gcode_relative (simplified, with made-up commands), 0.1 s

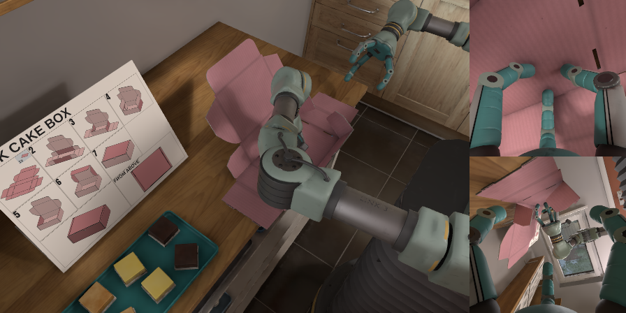R 477 -301 970, 6 91 -41, -58 36 73, 118, tips 0 -67 147, 58 34 147, -57 33 147. L 539 26 878, 0 0 -100, -3 100 0, 40, tips 0 28 147, 24 -14 146, -24 -14 147. Base. Camera 246 633 1686, 37 -50 -78, -80 -61 1

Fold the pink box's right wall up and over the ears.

T1 G91 G1 X-11.6 Y2.7 Z-3.4 A2.8 B2.0 C-1.2 S101.6
T1 M100 (thumb) 0.0 1.8 -0.2
T1 M100 (index) -2.7 -1.8 -0.2
T1 M100 (middle) 3.0 -1.7 -0.2
T2 G91 G1 X0.0 Y0.0 Z0.0 A0.0 B0.0 C0.0 S48.6
